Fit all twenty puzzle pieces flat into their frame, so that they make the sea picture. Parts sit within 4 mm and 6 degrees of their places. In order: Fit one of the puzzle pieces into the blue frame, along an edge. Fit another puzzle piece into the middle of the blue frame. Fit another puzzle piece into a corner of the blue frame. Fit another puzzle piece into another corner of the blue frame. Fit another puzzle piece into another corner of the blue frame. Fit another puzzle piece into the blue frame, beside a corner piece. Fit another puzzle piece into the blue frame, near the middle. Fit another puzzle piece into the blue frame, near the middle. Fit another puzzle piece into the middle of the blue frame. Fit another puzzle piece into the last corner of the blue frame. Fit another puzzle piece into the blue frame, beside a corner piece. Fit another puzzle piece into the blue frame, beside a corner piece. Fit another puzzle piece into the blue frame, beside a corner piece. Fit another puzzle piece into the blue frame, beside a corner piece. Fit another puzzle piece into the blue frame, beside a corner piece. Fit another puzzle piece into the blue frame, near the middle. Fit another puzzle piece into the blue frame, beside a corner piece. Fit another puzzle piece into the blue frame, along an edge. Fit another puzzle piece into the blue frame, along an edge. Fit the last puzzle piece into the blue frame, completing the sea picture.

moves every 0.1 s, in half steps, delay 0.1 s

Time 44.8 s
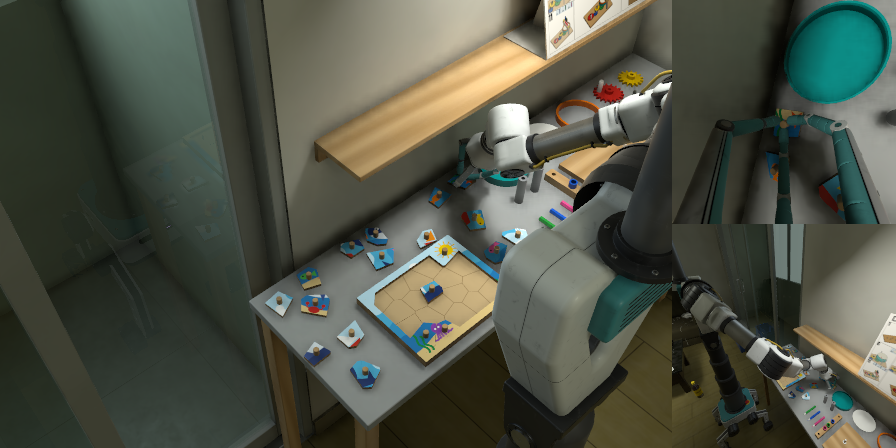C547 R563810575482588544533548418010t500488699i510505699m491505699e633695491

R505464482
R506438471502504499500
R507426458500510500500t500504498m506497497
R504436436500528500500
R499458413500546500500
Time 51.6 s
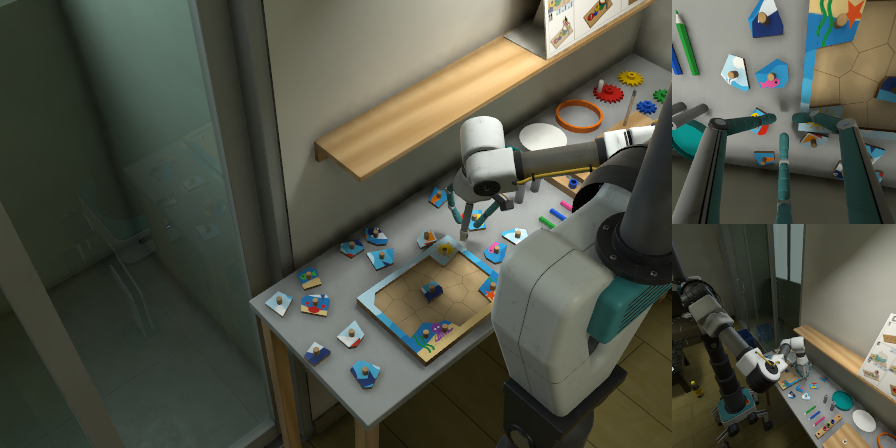C547 R557801533495597523402500481029t500480700i518510699m482511700e641704481

R480502623520494540500
R482506603518496532500
R487506570513496523500
R491508540508498514500
R495504518
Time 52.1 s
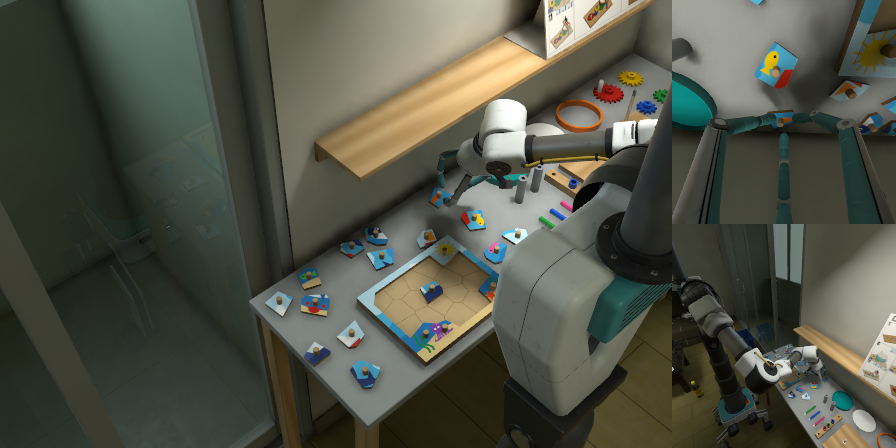C547 R551802556472590532405479476029t500480700i518510699m482511700e641705481

R497502505503500503500
hold
hold
hold
R496508501
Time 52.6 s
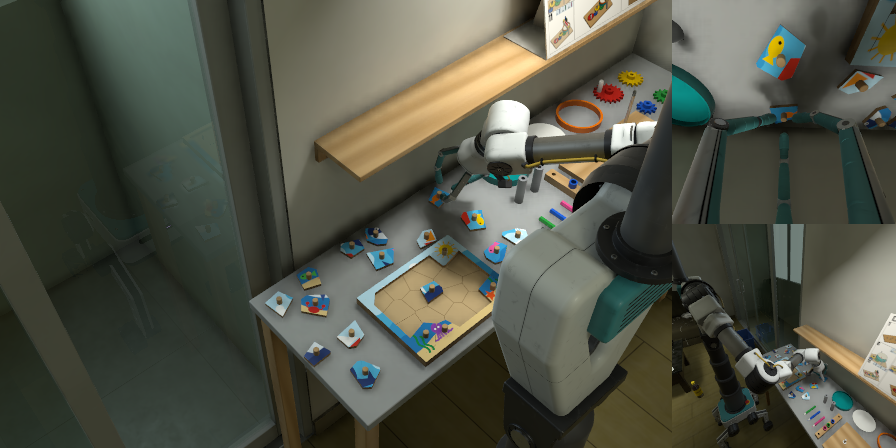C547 R551803558470589534406477476029t500480700i518510699m482511700e641705481

R492518507t500504500i499499501m503498500
R487530512t500506500i497498501m505497500
R486534515t500506500i496498501
R486532510i495497500m504498500
R490524507t500504499i495497499m504497499
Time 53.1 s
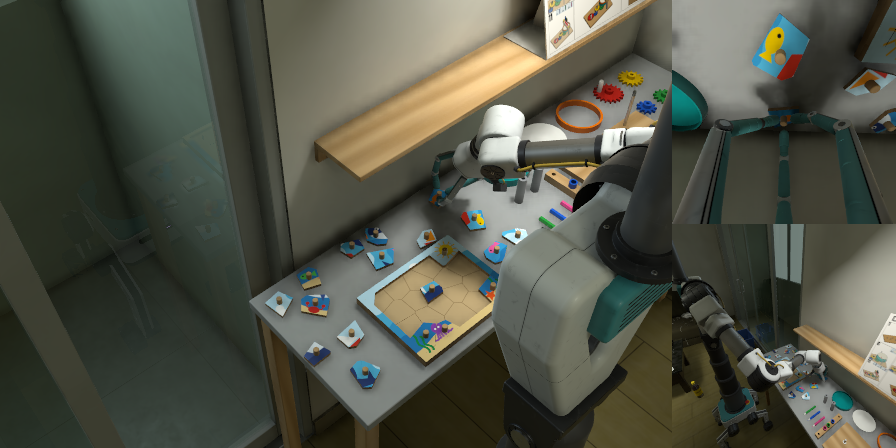C547 R549809561470589534406477476017t500486700i514508700m487508700e635709481

R494514502t500501500i497499500m501499500
Rt500499500i499500500
hold
hold
R504502493t500497501
R510502485i502500501
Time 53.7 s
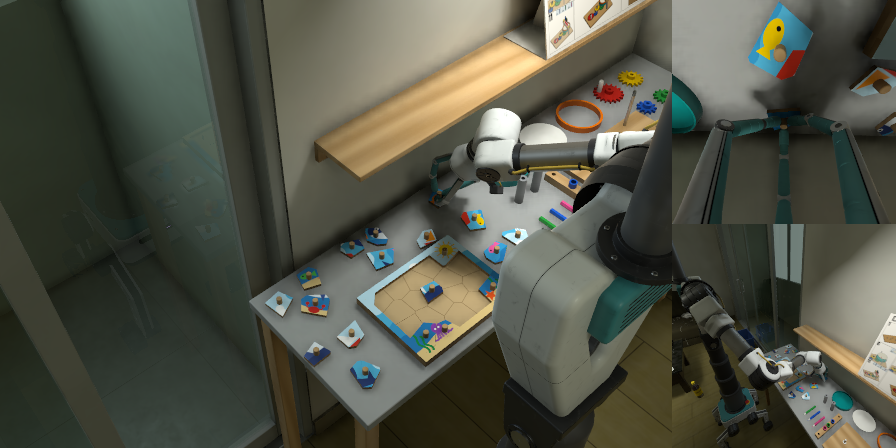C547 R548810561470589534406477476012t500488699i510507699m488507700e634710481

R519502473
R529502462t500496501i503500500
R536502458
R537502456m501499499
R531502464
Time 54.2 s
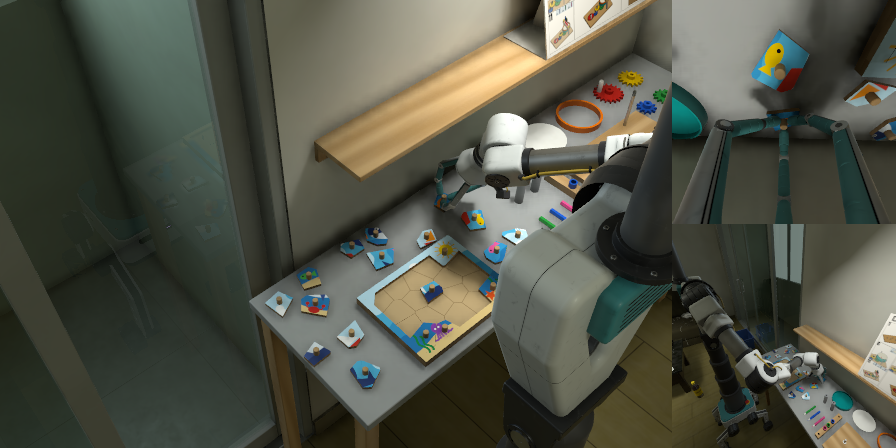C547 R552810556470589534406477476014t500487699i512506699m487507700e641708478

R525502470t500493501i505502501m498501499
Rt500489501i508504501m495503500
R509500487t500488501i509505501
R504498493t500490502
R504496493t500492502i506503501
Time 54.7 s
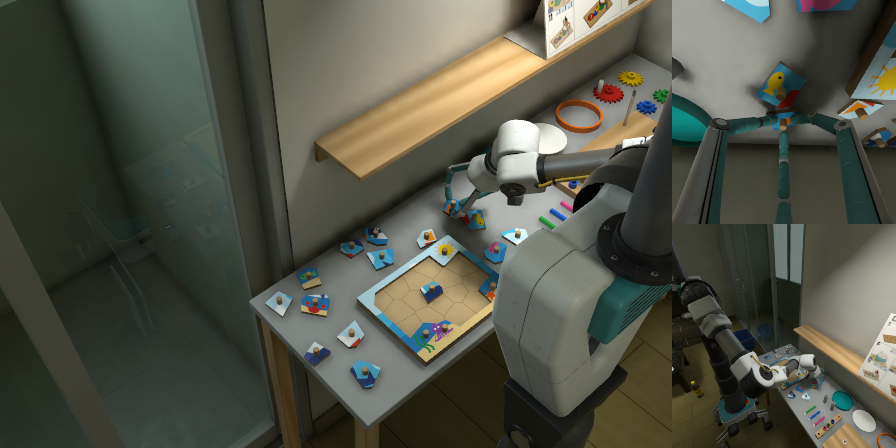C547 R556810552470589534406477476026t500480699i517510699m483509699e644707477

R503490495t500496501i502500500m501499500
R503480495t500504499i493496498m507496498
R501468498500502500500t500508498i491495498
R499458496498504499500t500507498
R498464494492510494500t500499501i503502502m495503502
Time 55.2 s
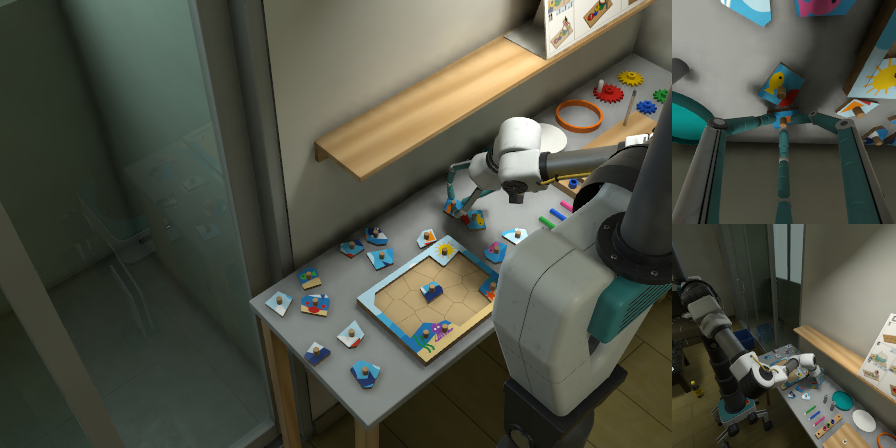C547 R556807552470589534406478476017t500483699i513507698m489506698e646705477

R496472495487516491500i505503502m494504502
R496484493482522489500
R496490493481524487500
R498494492486520489500
R499496496491512492500
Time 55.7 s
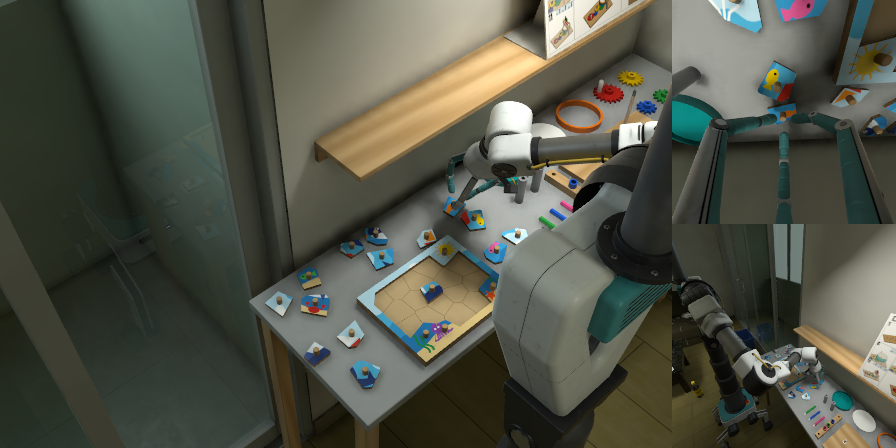C547 R557803551480594528402482490026t500481700i517510700m484510700e641705480

R499496496
hold
hold
hold
R498508501
R497518503t500504500i497498500m502498500
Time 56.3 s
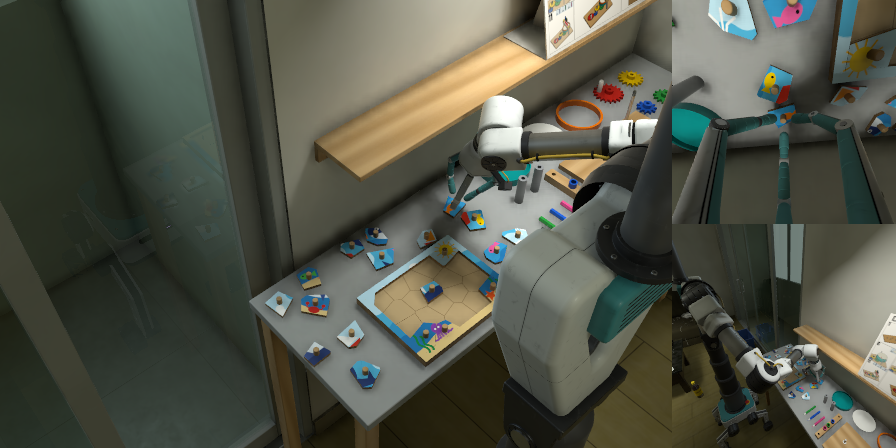C547 R557803551483595526401484494026t500481700i517510700m484510700e640705481

R495530506t500506500i495497500m504497500
R496534507t500506500m504497500
R495530504t500506500i495497500m505498500
R497522503t500506500i495497500m505498500
R498512501t500506500i495497500m500501500
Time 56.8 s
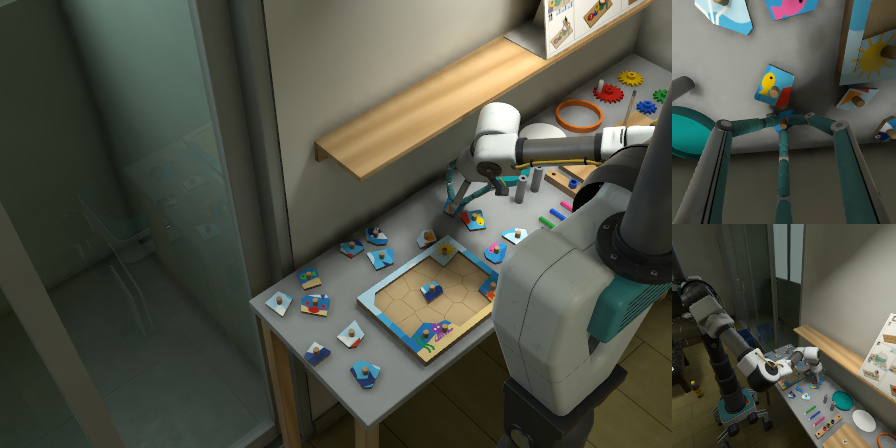C547 R556809552483595526401484494011t500489700i510506700m488507699e636709481

Rt500506500i495497500m500500499
Rt500503499i496498499m506496498
Rt500506497i491495496m512492496
Rt500508496i489493495m515491495
R499498496m514492495
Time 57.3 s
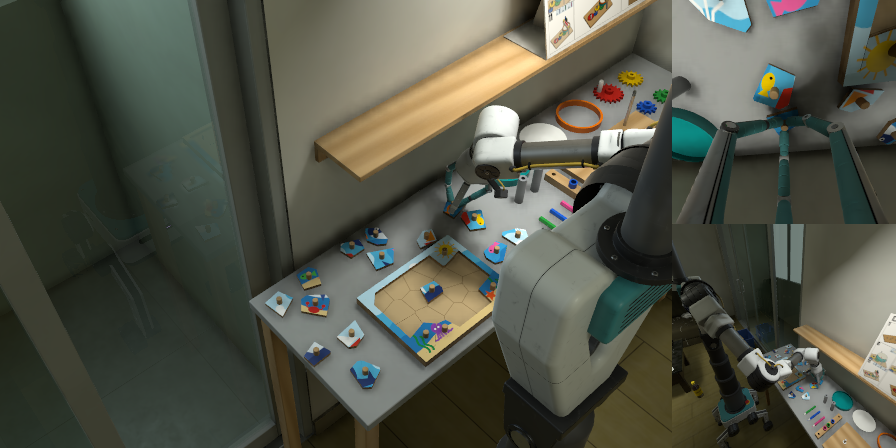C547 R556810552483595526401484494008t500492699i508505700m488507700e636709480

R502484493i490495496m512493496
R504464491e517478508
R504440484500496500500t500505498i493497497m509495497e528464511
R501428477502488499500e536454510
R494438458502468499500m510495496
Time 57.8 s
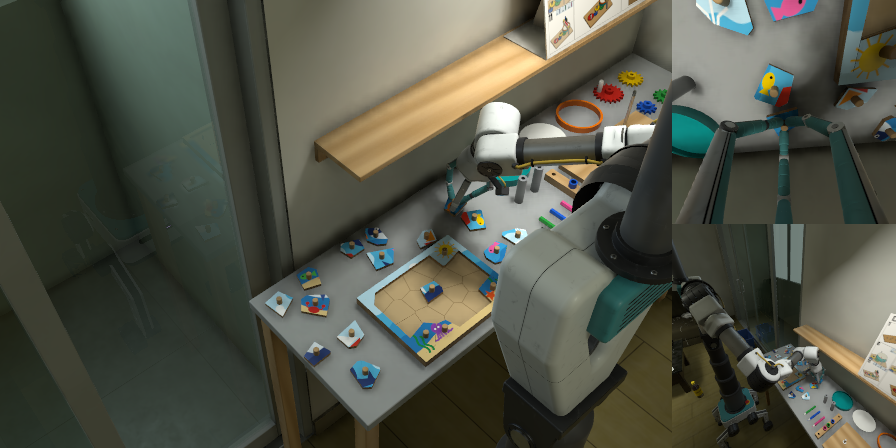C547 R556805551483595526401484493008t500492699i508505700m488507700e640705481

R483458441502444499500i492497497
R471480417502416499500
R462490401502396499500
R458496392502384499500
R454496386502380499500
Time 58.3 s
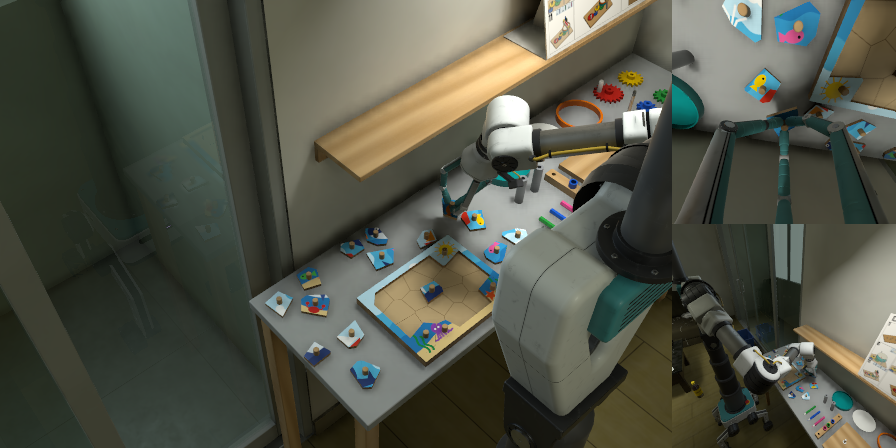C547 R551798536473595517417486447008t500492699i508505699m489507700e646697483

R452498385501378498500
R450496386503378497500
R448496386503378497500
R447496384503376497500
R445496383503376497500
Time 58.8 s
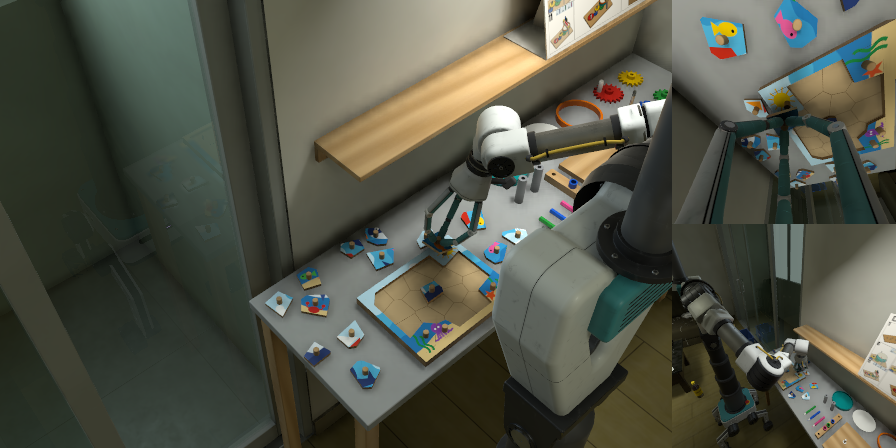C547 R541798512471595493486489402007t500492699i508505699m489507700e641696486

R443496383503376495500
R440498382505376494500
R440498382504376493500
R443498383504380493500
R447498390504388493500
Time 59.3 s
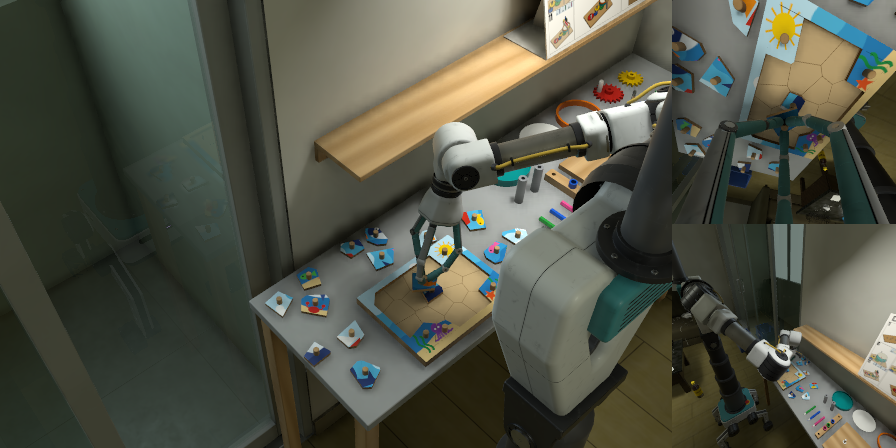C547 R530798487489597477567490426007t500492699i508505699m489507700e623703491

R457508410503410495500
R468518432503434495500
R482526459501460498500
R492526479
R498518492
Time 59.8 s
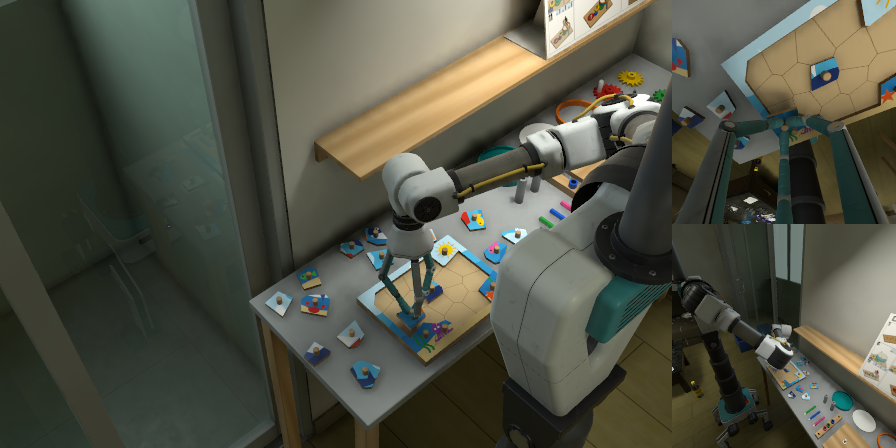C547 R524802471505597477595488471007t500492699i508505699m489507700e609708491

hold
Rt500504499i491498497m511494496
hold
hold
R497498503501496498500
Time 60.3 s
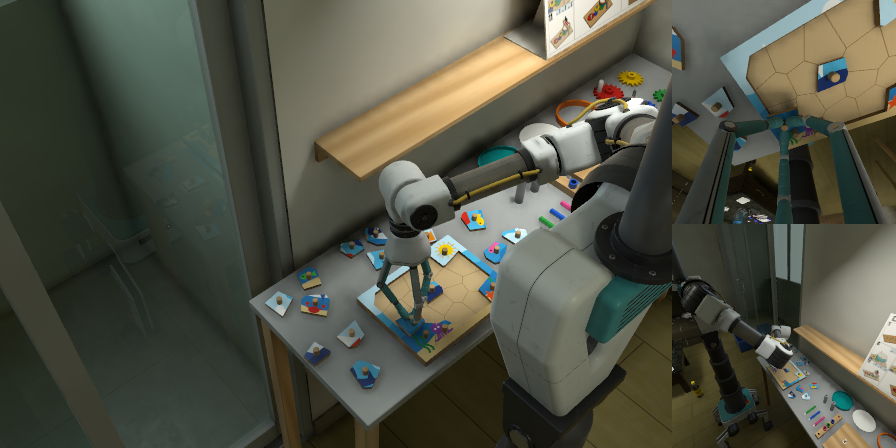C547 R524803471505597477595488473008t500492699i508505699m489507700e608708491

R496500507503494497500
R494502508503494497500
R497504503
R498504499
R499504498
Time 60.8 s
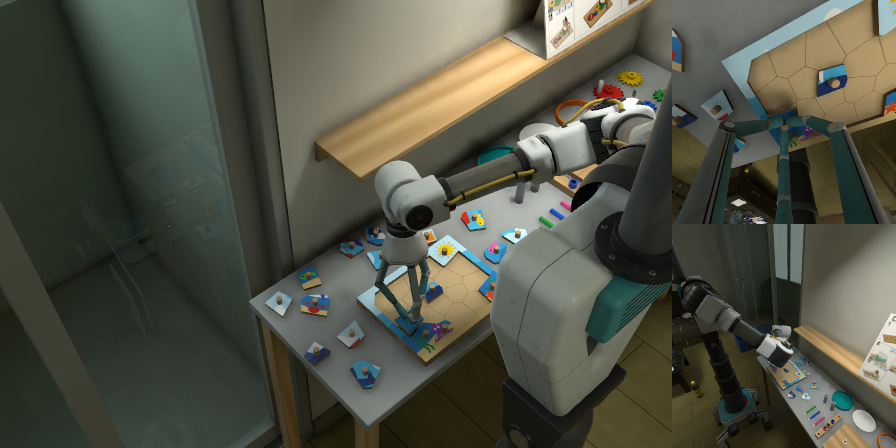C547 R524804473507597478596487475008t500492699i508505699m489507700e606708491

R499504498
R499506498
R499508496
R501510496
R501510496
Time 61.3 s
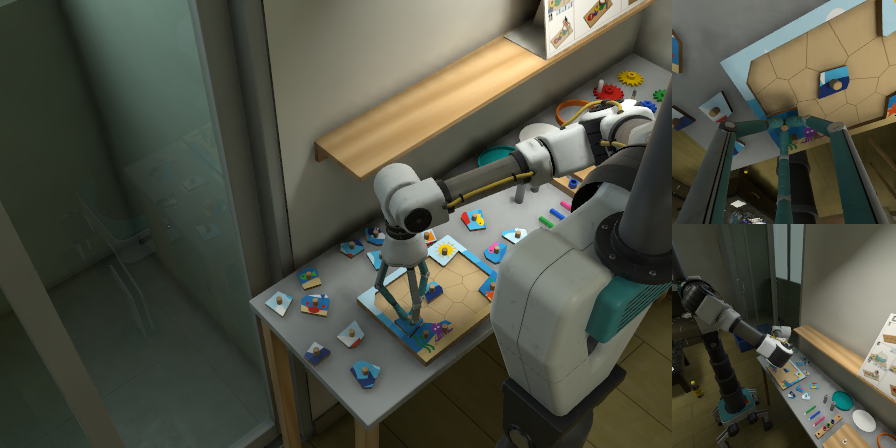C547 R523806472508597478596487475008t500492699i508505699m489507700e606709490

R501508496
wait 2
Rm510495497
hold
Ri490497496m512495496
Rt500506498i489496495m513494495
R499500496t500503499i494498498m507497498
Rt500499500i500500501m500500501
Ri501501500m499500500
Rt500498500i501501500m499501500
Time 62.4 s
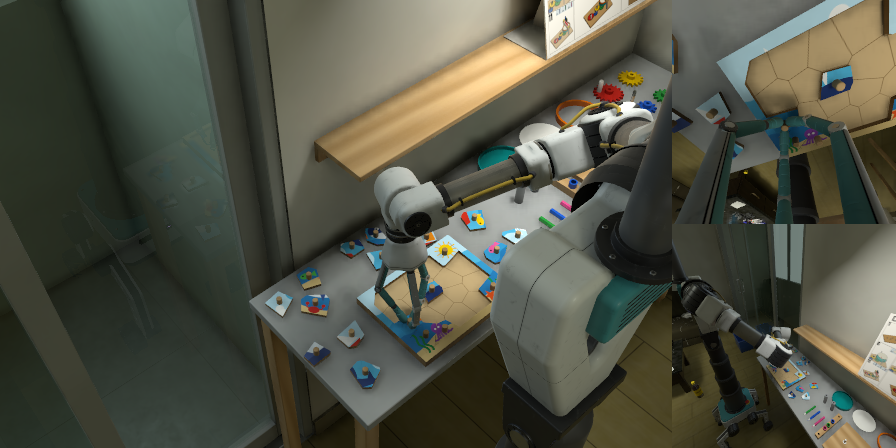C547 R523807472507597478596487475011t500491699i509506699m487508700e606710490

Rt500498500i502501500m498501499
Rt500497500i503502500m498501500
R501494498t500488500i509505500m493503499
R499484498t500486500i510506500m495503500
R500474500502502499500t500487500i508504500m498501499
R499464502502506499500t500497500i502501500m501500500
R497464511506520498500t500503500i499499500m501499500
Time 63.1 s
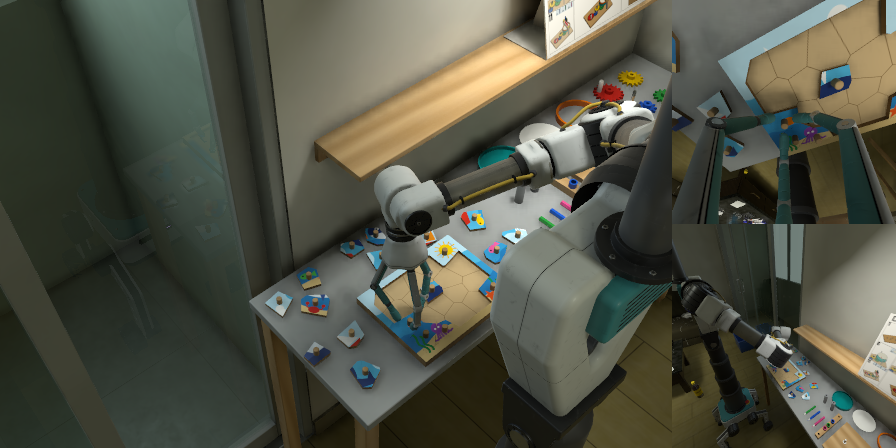C547 R524805472507597479596487475033t500475699i519511699m482511699e606709490

R495472524512542497500
R493482540517566495500
R491490555524590495500
R490494565527604498500
R489498570525612501500
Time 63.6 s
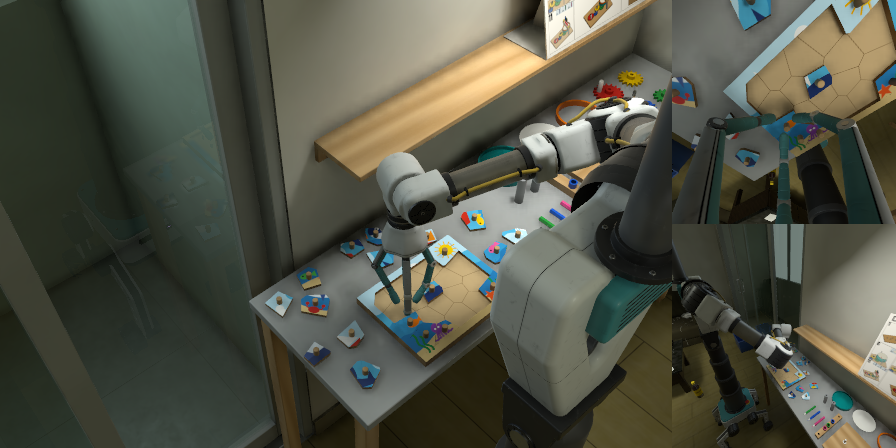C547 R522801480503599487578489438028t500479699i518510699m482510699e610709490

R488498572524616505500
R488498572522618510500
R487498570521618515500
R487498570518618520500
R487498570517616522500
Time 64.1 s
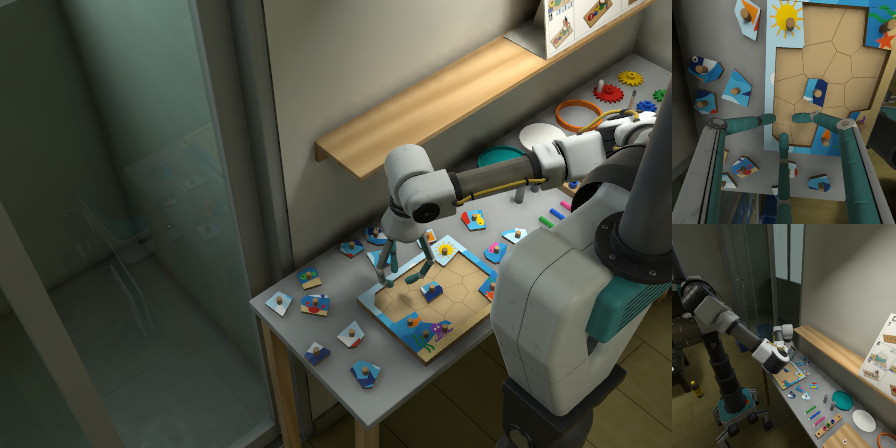C547 R519801497493600504507505400028t500479699i518510699m482510699e614714485

R488500572514616527500
R488500572513616531500
R490500572511614536500
R487500570507614540500
R490500572506612542500
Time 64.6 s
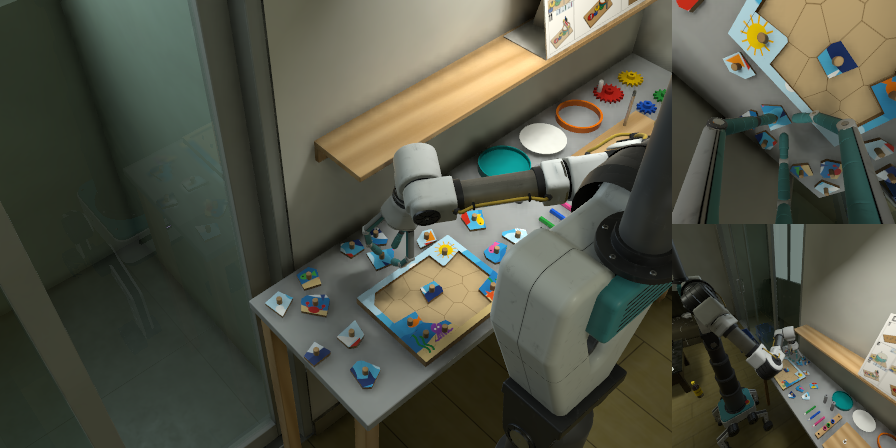C547 R515801513484596522430505428028t500479699i518510699m482510699e616722477

R488502566504604543500
R492506559504590541500
R492508544502568535500
R496508528503544524500
R498504515502524514500
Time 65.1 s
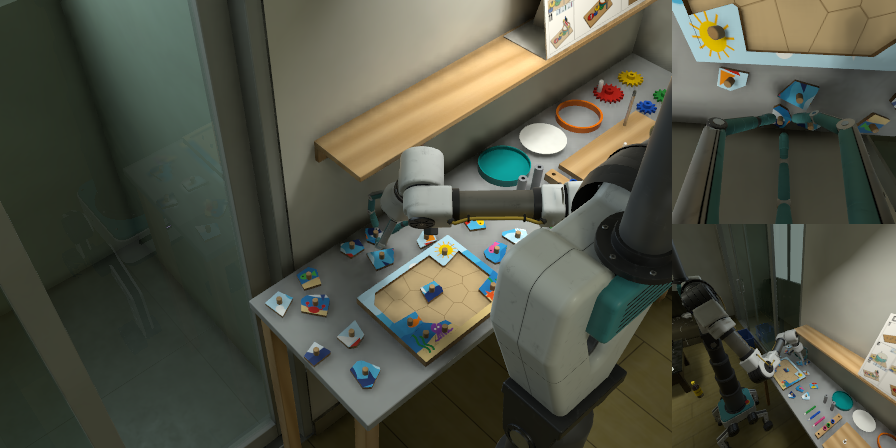C547 R513802527477590536403481485028t500479699i518510699m482510699e614730468

hold
hold
hold
hold
R495510504
R492520509t500501500i498499500m502499500
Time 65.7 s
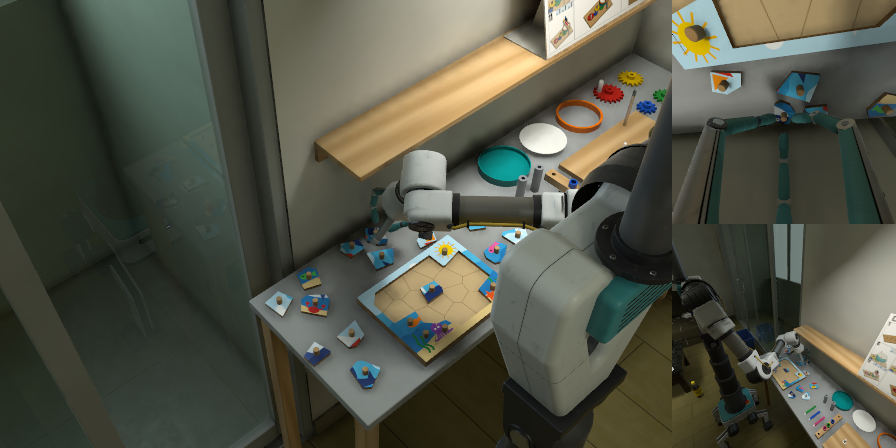C547 R513803529476589538403477492028t500479699i518510699m482510699e614731467

R489532514t500504500i496498500m504498500
R488536516m504498500
R489532514t500504500i496498500m504498500
R493524510t500504500i496498500m504498500
Ri496498500m504498500
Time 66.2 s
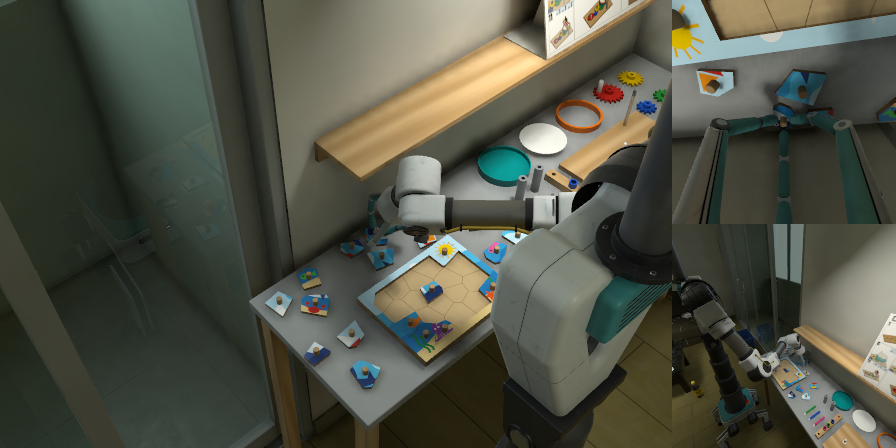C547 R510809532476589538403477492018t500484699i513508699m487508699e610732467

Rt500504500i496498500m504497500
R499502498t500503501i497498500m504497500
Rt500503501i497497500m500499500
Rt500500499i498498499m503498499
R501500496t500503498i493496497m508495496
R504486491
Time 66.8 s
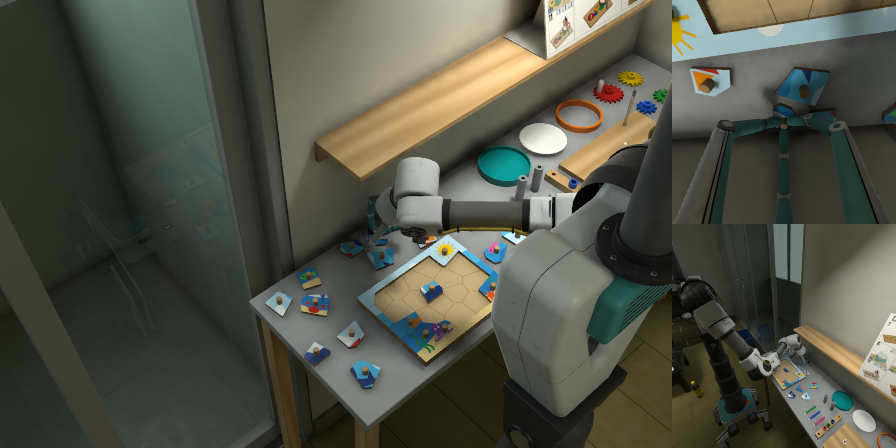C547 R510810532476589539403477492010t500489699i509506699m490506700e609732467

R509466483t500504499m508496497
R514440475t500503499i495498498m506498498
R519428465500498500500i496498499m505498499
R523438450500494500500
R530458431499488498500
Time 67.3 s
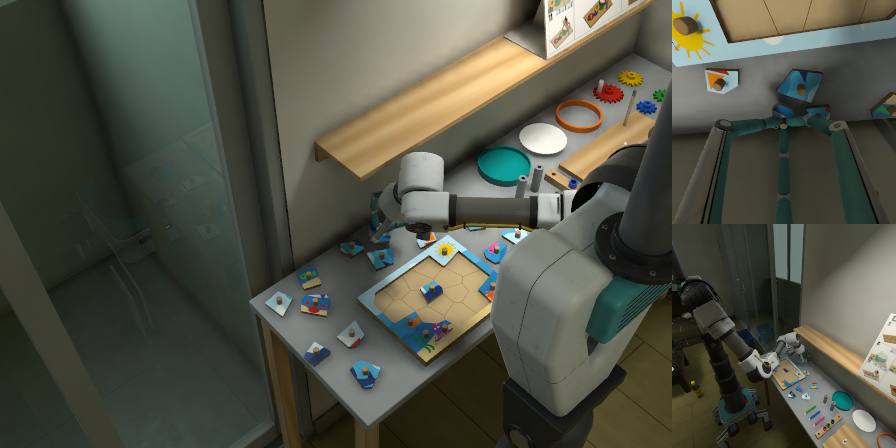C547 R512802528476589538403477491009t500489698i509506699m491505699e616730467

R539478407499482498500
R547488390499478498500
R553496376498476499500
R554496372498474499500
R554498372498474499500
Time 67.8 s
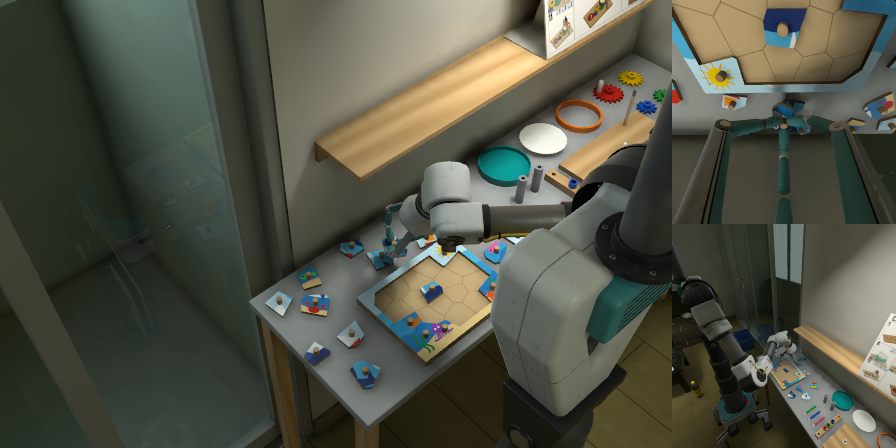C547 R521798508472589534405478479009t500489698i510506699m491505700e632728462

R554498372498474499500e583470478
R553500376498474499500e577468479
R549500383498476499500e569468480
R539510405499480498500e553476480
R527518429499486498500
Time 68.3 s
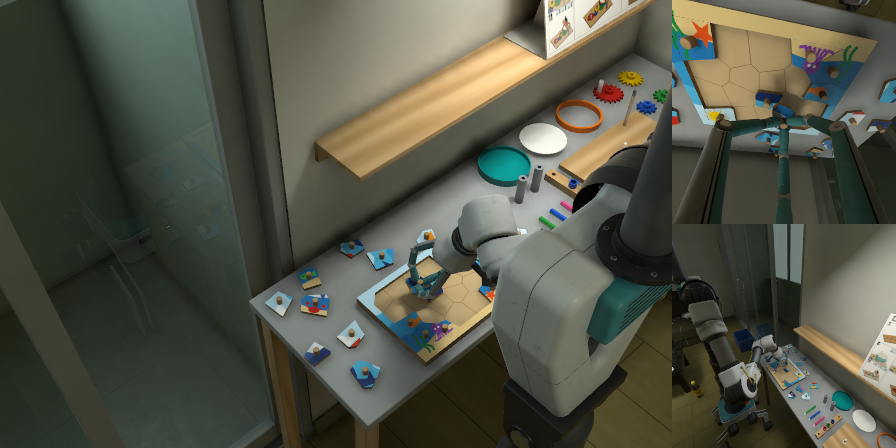C547 R532798483467590528410478462009t500489698i510506699m491505700e647723457

R517526458
R508524479
R504518491498498501500
hold
hold
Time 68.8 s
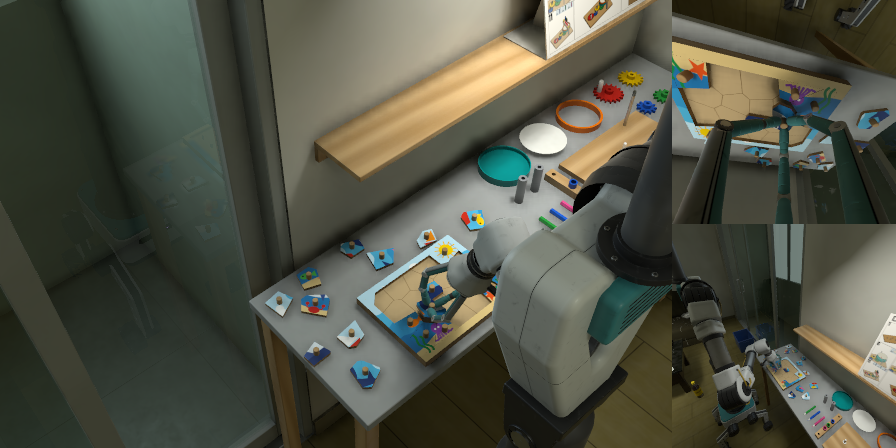C547 R535803476466590526412479458009t500489698i510506699m491505700e649723455

R499498498
hold
Rt500502500i495497498m504497498
hold
hold
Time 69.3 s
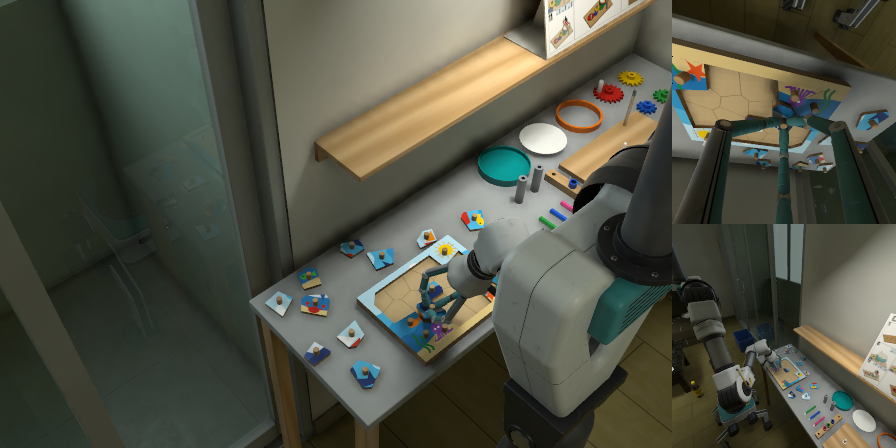C547 R535803476466591525412478458009t500488699i509505699m491505699e649723455

R497500503493498496500
R496500507488496493500
R496502507488496493500
R497504503
R499506498
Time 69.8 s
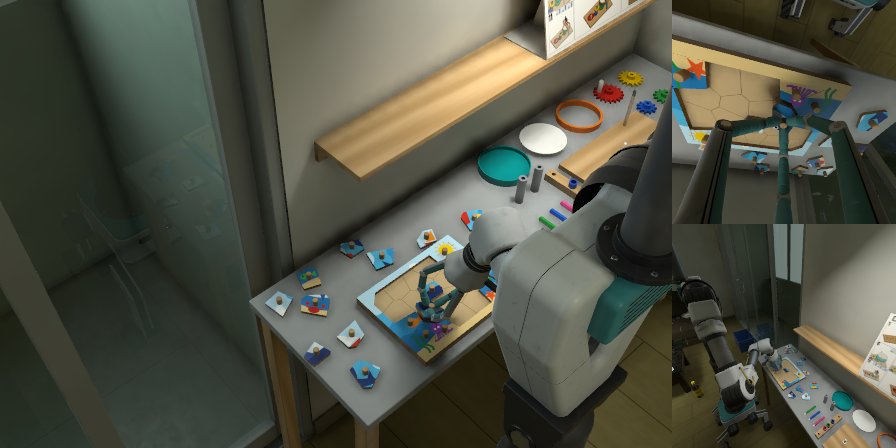C547 R535804477468593519412479457009t500488699i509505699m491505699e647722458

hold
R499506498
R499508498t500503499m503499499
R499510496
R499510496
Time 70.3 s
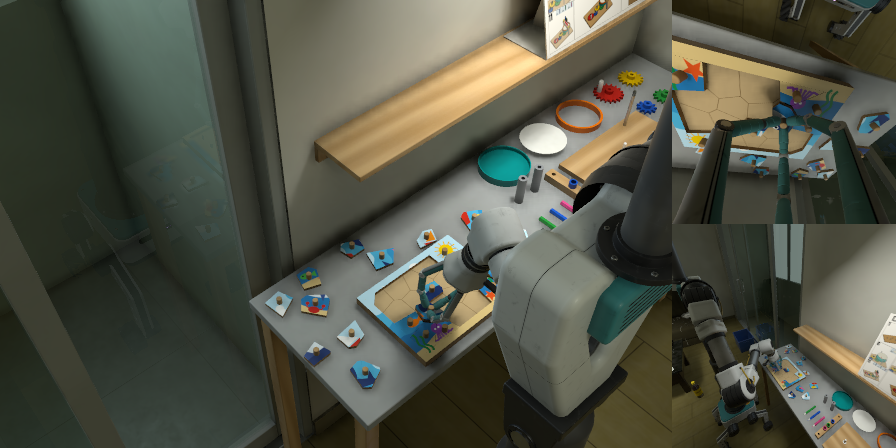C547 R535806477468593519412479457009t500488699i509505699m491505699e646722458

R499508496
R499506496
hold
hold
hold
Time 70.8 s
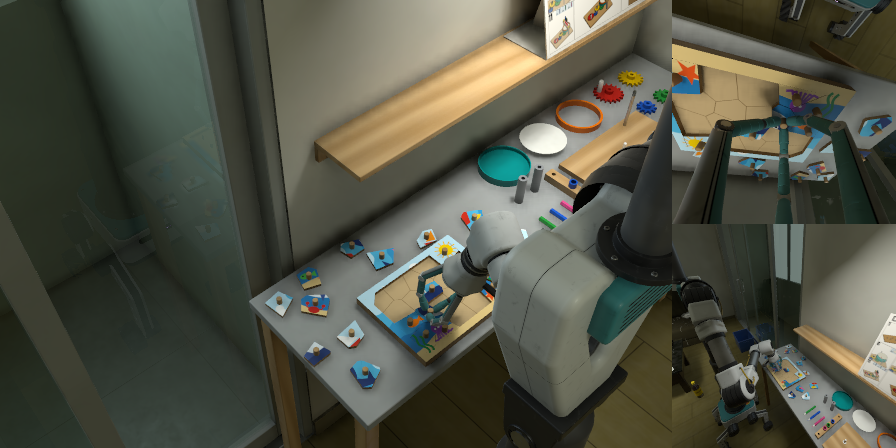C547 R535807476468593519412479457010t500488699i510506699m490505700e646723458

R499500498i497498498m503498499
Rt500501500i499499500m501499500
Rt500499500i501500500m499500500
Rt500498500i501501500m499501500
Rt500497500i502501500m498501500
R499498498t500497500i502501500m498501500
R499490498t500493501i506503500m494503500
R499480498t500490501i506504500m494504500
R497468503500502500500t500490501i505503500
R490462509501502502500t500498500
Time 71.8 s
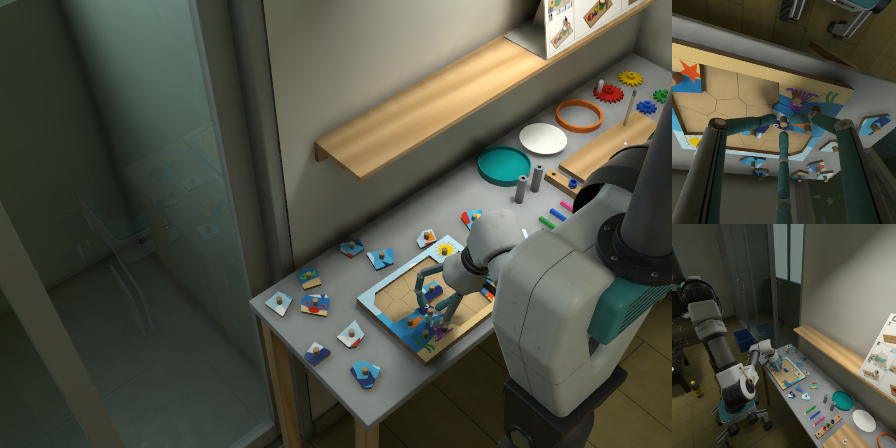C547 R534805477468593519412479457029t500477699i517510699m483510700e646722458

R475468530501506504500
R457478552502508506500t500503500
R438490581502512508500
R423496600503516510500
R414498611505518509500
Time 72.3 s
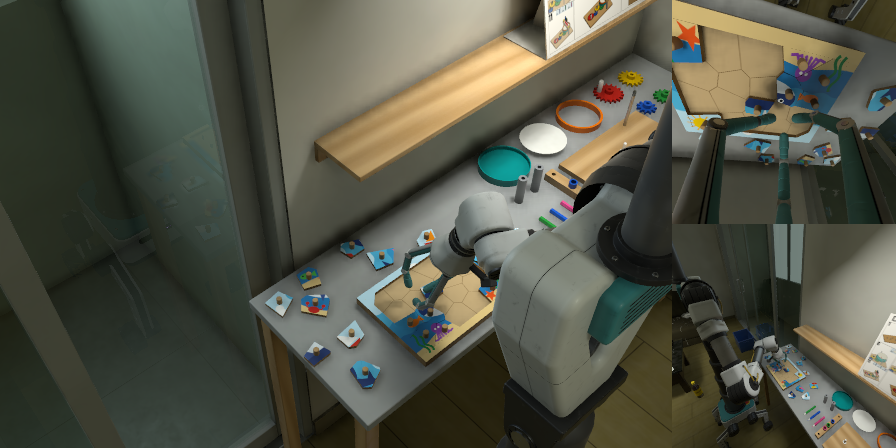C547 R525801489466592522410475463028t500479699i518510699m482510700e639725462

R410498614505518511500
R411498616505518511500
R414498613503518512500
R422500602503516512500
R434504586503514510500
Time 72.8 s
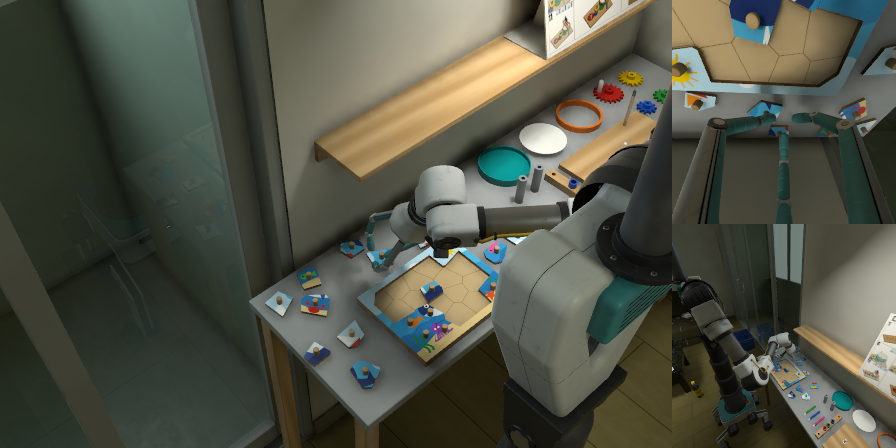C547 R507801513462588528408469474028t500479699i518510699m482510700e621730466

R453506560
R471504536504506505500
R487502514
hold
hold
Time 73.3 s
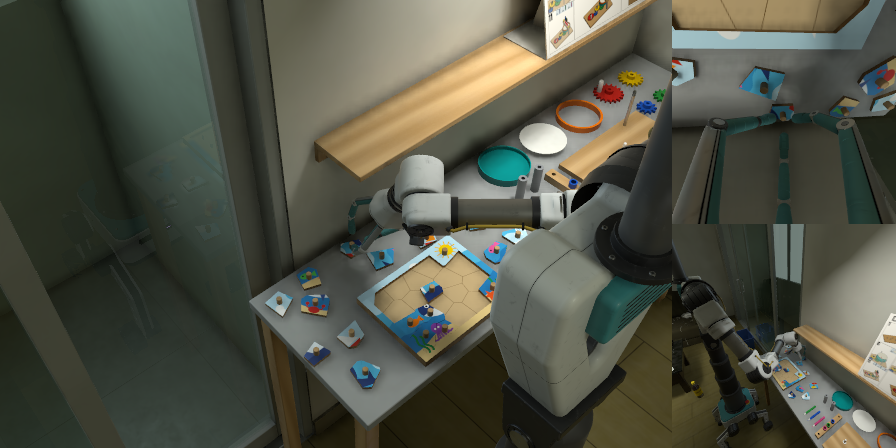C547 R500802522461587531408466478028t500479699i518510699m482510700e614731467

R499498498500500500500
hold
hold
hold
R496508501
R492520507t500503500i498499500m503498500
